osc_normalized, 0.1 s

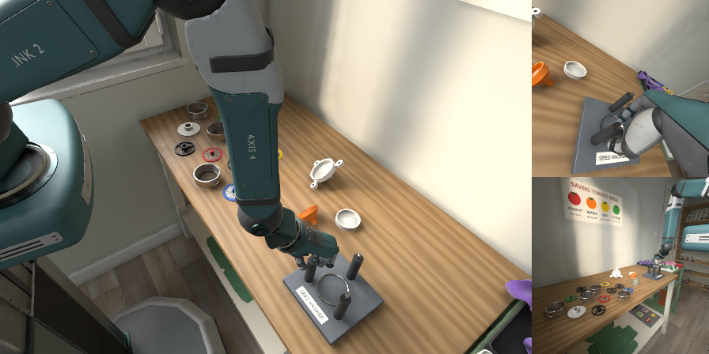R 498 -183 99, 0 0 -100, 91 -41 0, 14, tips 12 26 124, 18 64 126, 7 45 69. Camera 259 -436 718, 30 62 -72, 90 -43 0

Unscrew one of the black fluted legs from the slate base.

[0.000, 0.000, 0.000, 0.000, 0.000, 0.000, 0.89, 0.004, 0.034, 0.000, 0.004, -0.031, -0.001, 0.000, 0.000, 0.000]
